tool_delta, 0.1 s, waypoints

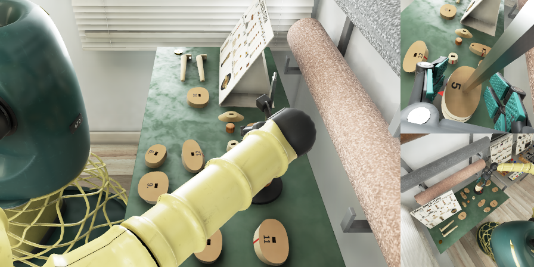R 152 537 595, -1 69 72, 100 -1 2, 72. Base. Camera 698, 0 66 75, 100 -1 0

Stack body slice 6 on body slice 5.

R489500479500500501500 B500500500
